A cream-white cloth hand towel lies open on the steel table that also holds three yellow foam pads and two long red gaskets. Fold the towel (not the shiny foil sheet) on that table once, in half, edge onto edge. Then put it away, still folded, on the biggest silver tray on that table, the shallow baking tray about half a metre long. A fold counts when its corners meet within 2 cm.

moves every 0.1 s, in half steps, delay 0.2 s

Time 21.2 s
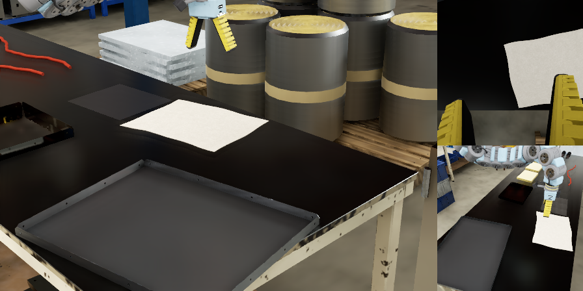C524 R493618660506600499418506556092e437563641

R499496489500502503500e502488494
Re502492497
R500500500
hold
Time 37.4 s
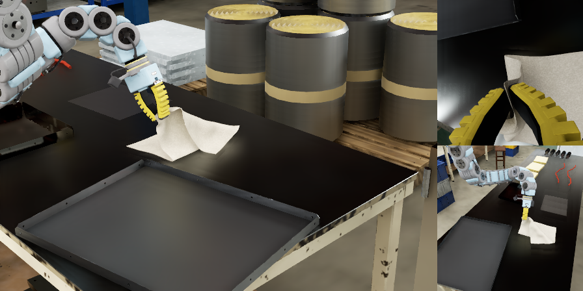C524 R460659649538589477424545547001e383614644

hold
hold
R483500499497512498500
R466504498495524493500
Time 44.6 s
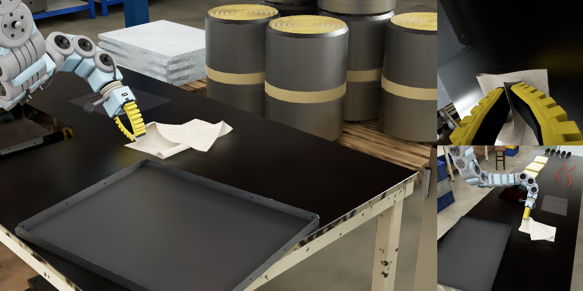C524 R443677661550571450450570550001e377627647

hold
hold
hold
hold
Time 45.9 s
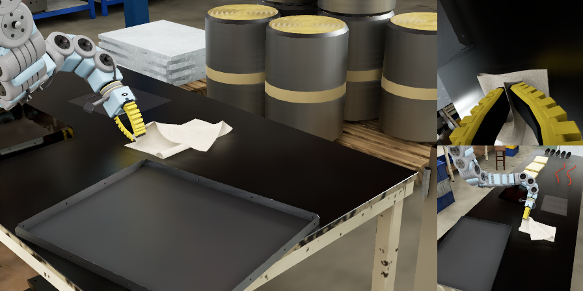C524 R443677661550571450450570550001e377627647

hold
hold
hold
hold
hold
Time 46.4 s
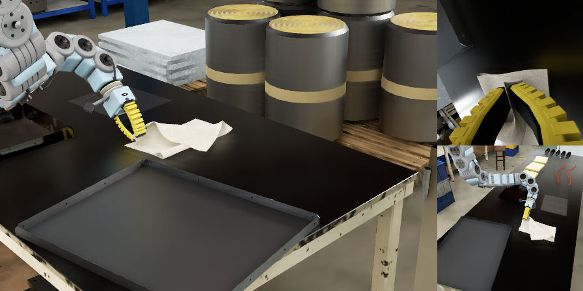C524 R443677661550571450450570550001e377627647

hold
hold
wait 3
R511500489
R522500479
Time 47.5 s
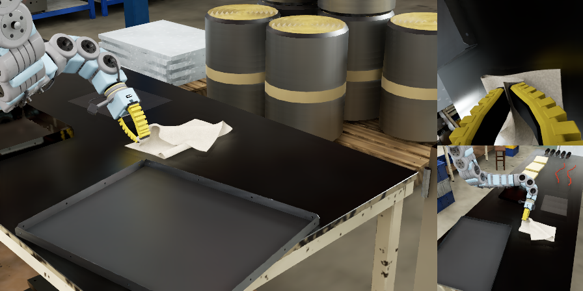C524 R447677657549571450450570551001e378628646

hold
hold
hold
hold
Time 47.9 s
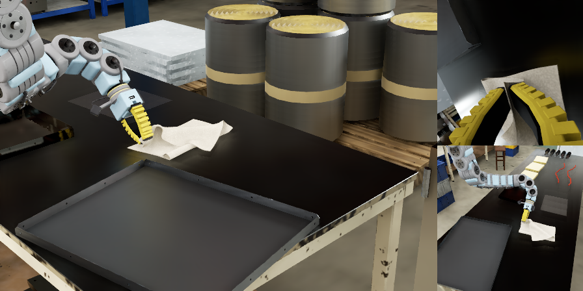C524 R448677655549571450450570551001e379629645

hold
hold
hold
hold
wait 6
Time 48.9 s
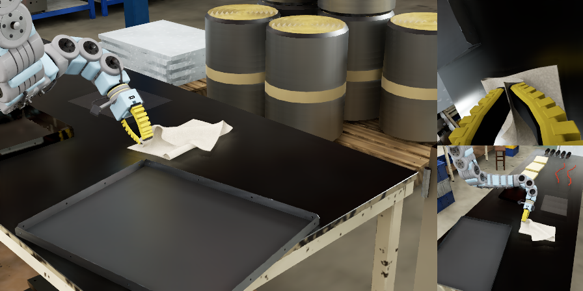C524 R448677655549571450450570551001e379629645

hold
hold
hold
hold
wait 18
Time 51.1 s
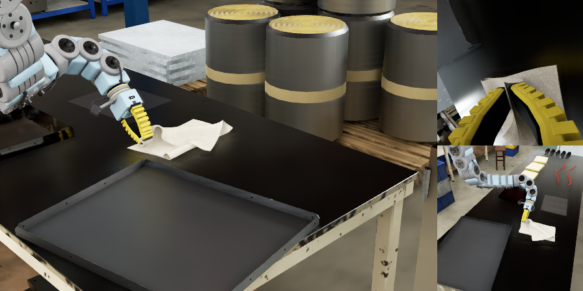C524 R448677655549571450450570551001e379629645

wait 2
R508474496502494501500
R519446492505490504500
R528430484507490508500
R540424475507492508500e503448505
R554424464507496508500e524454509
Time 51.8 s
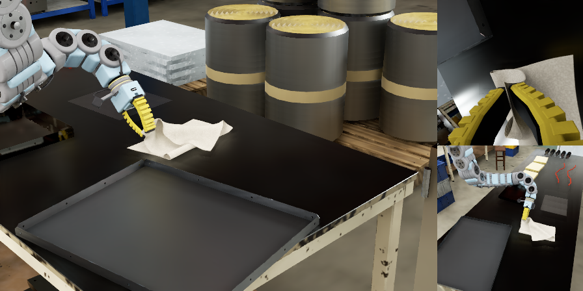C524 R451669654550574455446568550001e377626645

R566430455505498509500e550472511
R575440450505500509500e565476511
R579456448507500508500e573472507
R576478445507500508500
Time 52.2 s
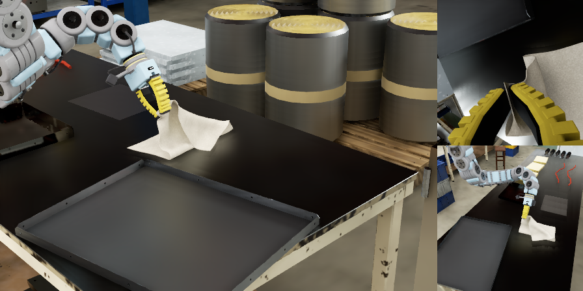C524 R464654646546580461439560552001e383616646

R567496448505500507500
R553506458502500504500
R540512468502500501500
R521510483
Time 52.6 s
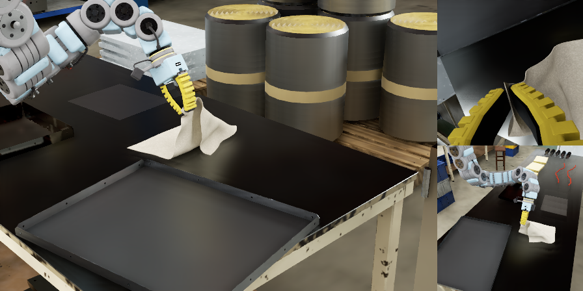C524 R480650635540585465436553555001e398612647

R507504495
R499500502
hold
hold
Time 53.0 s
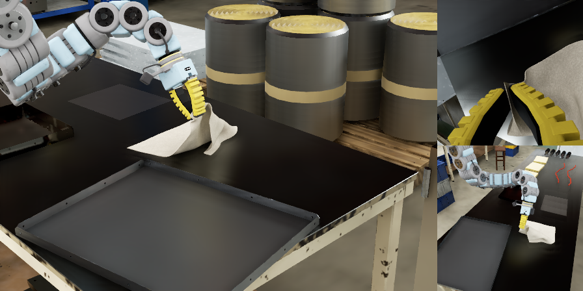C524 R484651632540585466436553555001e404613645

hold
hold
hold
hold
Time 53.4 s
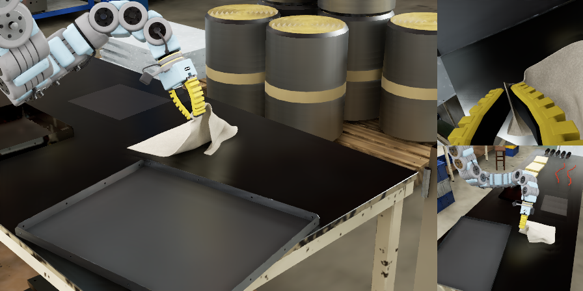C524 R484651632540585466436553555001e403613645

hold
hold
hold
hold
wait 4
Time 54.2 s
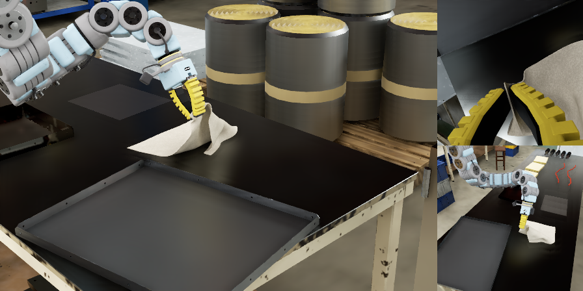C524 R484651632540585466436553555001e403613645

hold
hold
hold
hold
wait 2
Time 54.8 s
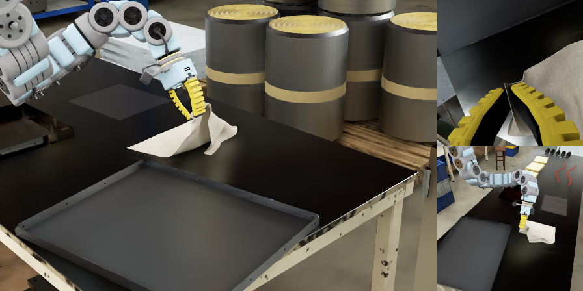C524 R484651632540585466436553555001e404613645

hold
hold
hold
hold
hold
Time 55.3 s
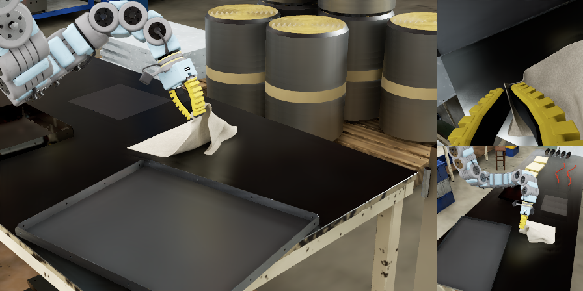C524 R484651632540585466436553555001e403613645

hold
hold
hold
hold
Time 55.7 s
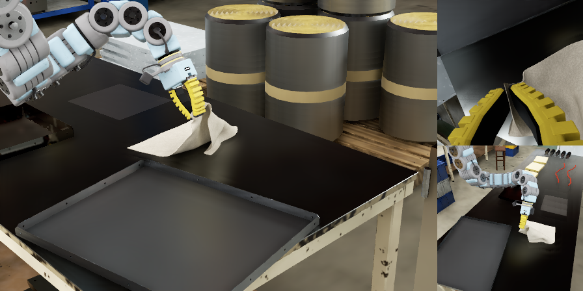C524 R484651632540585466436553555001e403613645

hold
hold
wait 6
R497520498
R492540497498502499500
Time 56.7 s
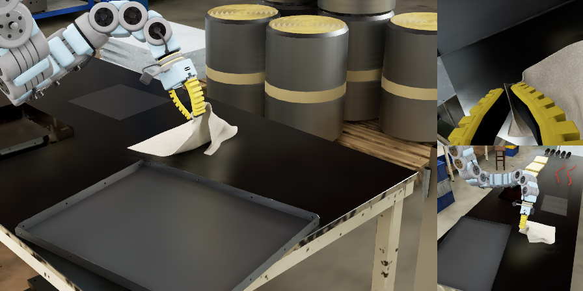C524 R484651632540585466436553555001e403613645

R475540506495502496500
R459528523495500493500e448518498
R444514535495500493500e438510502
R440502537493500492500e439510503
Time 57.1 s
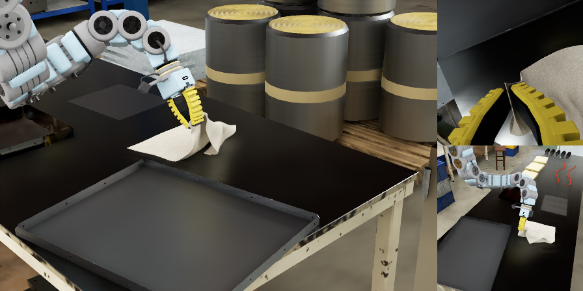C524 R482657631541584464437554556001e400617643

R442500538492500491500e442510503
R444506535492500491500
R454514530493500492500
R465520521495500493500
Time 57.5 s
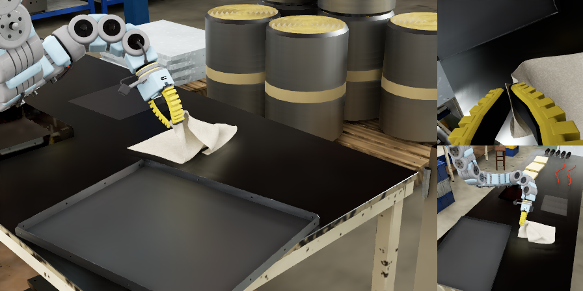C524 R470659639546580460440561552001e387620644

R483514512495500496500
hold
hold
hold
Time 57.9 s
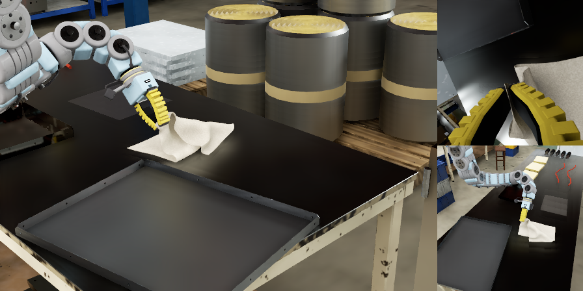C524 R460663644550574456444567549001e380624643

hold
hold
hold
hold
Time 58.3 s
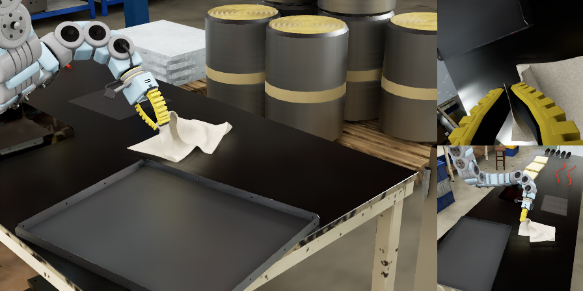C524 R461663645550574456444567549001e381624643

hold
hold
hold
hold
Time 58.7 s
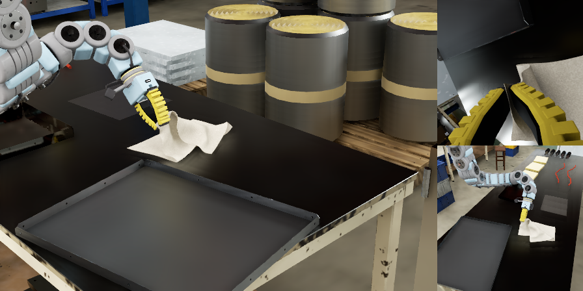C524 R461663645550574456444567549001e381623643

hold
hold
hold
hold
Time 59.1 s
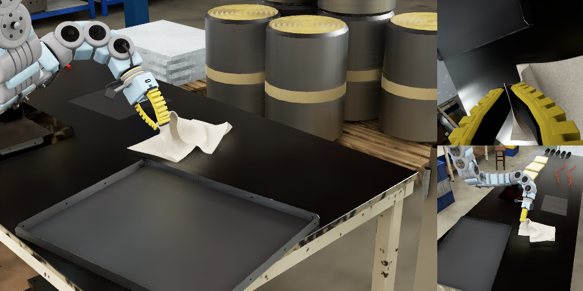C524 R461663645550574456444567549001e381623643

hold
hold
hold
hold
hold
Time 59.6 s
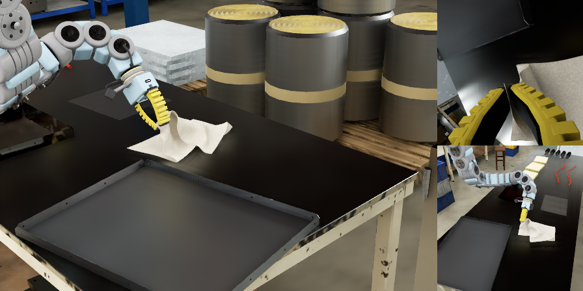C524 R461663645550574456444567549001e381623643

hold
hold
hold
hold
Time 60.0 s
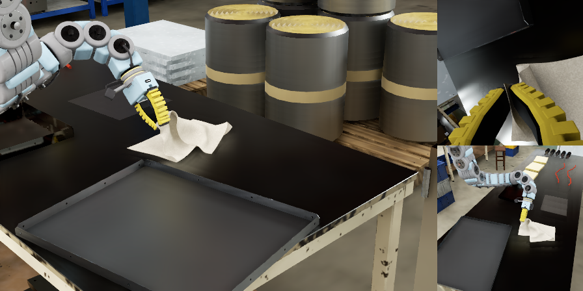C524 R461663645550574456444567549001e381623643

hold
hold
hold
hold
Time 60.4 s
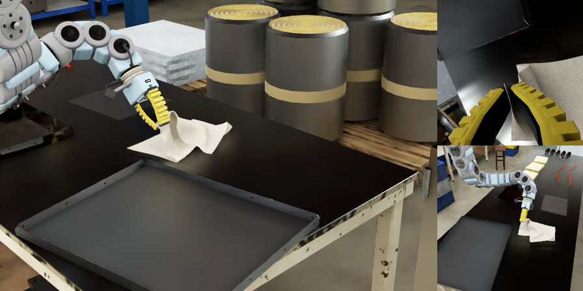C524 R461663645550574456444567549001e381623643

hold
hold
hold
hold
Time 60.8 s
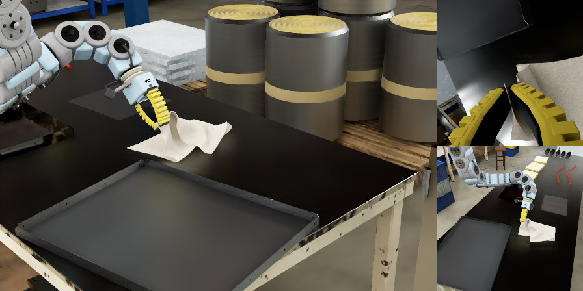C524 R461663645550574456444567549001e381623643

hold
hold
hold
hold
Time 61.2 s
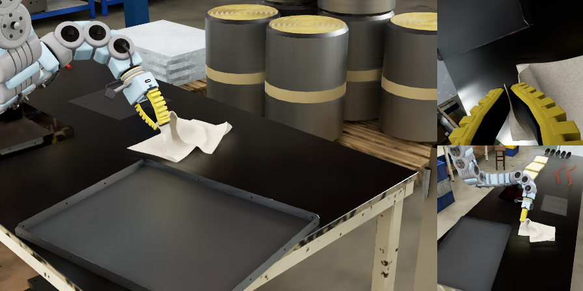C524 R461663645550574456444567549001e381623643

hold
hold
R487518510498500499500
R472536519498500496500
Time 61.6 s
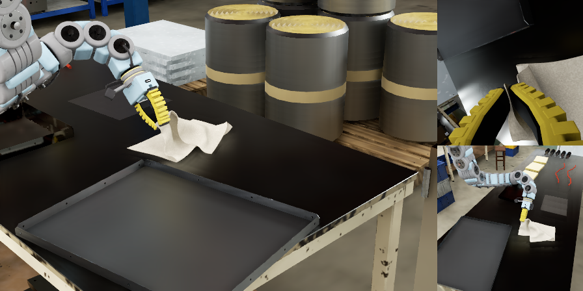C524 R461663645550574456444567549001e381623643

R466546524497500495500
R467548525
R474544523498500499500
R479536517498500499500
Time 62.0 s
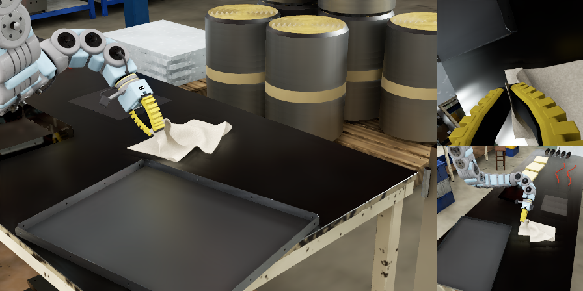C524 R456669648552572454446569548001e378628642

R487522510
hold
hold
hold
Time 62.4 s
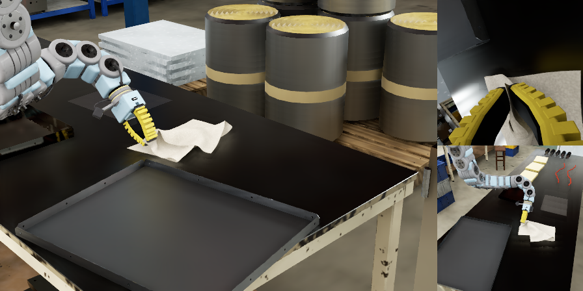C524 R451677652553570453447571547001e377631641

hold
hold
hold
hold
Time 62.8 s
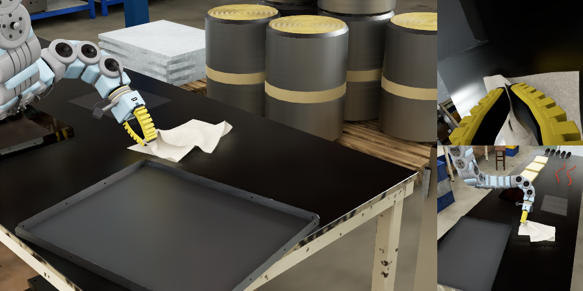C524 R451677652553571453447570547001e377631641

hold
hold
hold
hold
hold
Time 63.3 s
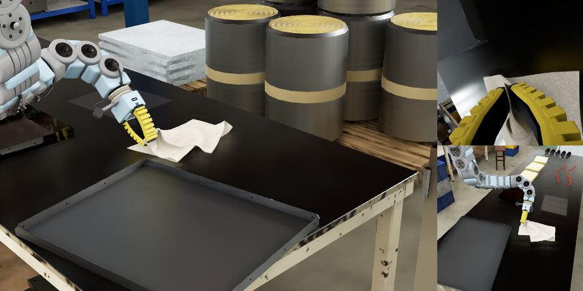C524 R451677652553571453447570547001e377631641

hold
hold
hold
hold
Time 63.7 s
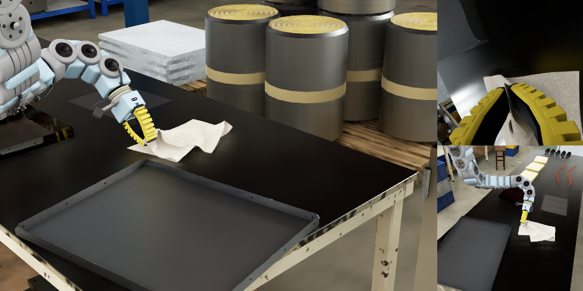C524 R451677652553571453447570547001e377631641

hold
hold
hold
hold
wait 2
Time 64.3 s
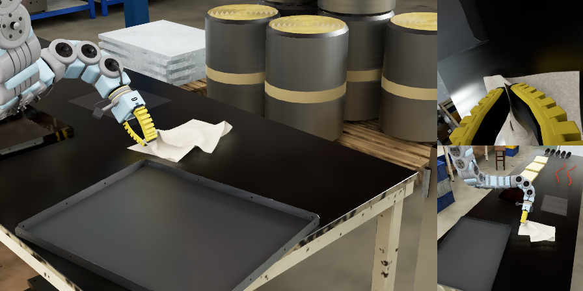C524 R451677652553571453447570547001e377631641

hold
hold
hold
hold
hold
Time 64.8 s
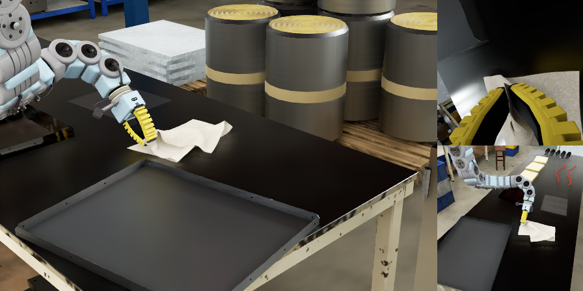C524 R451677652553571453447570547001e377631641

hold
hold
hold
hold
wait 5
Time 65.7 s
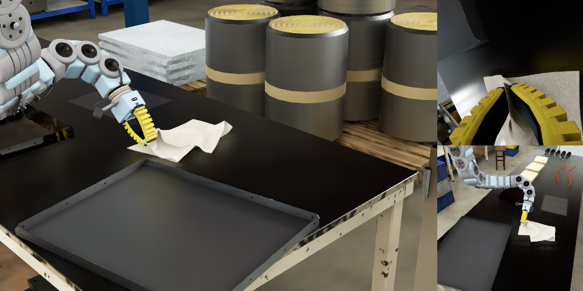C524 R451677652553571453447570547001e377631641

hold
hold
R500500500500500500515
hold
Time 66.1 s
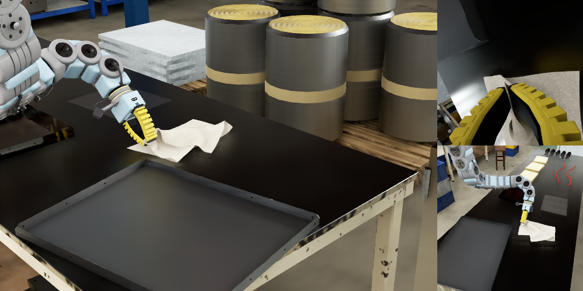C524 R451677652553571453447570547001e377631641

hold
hold
R496500505
R480498519
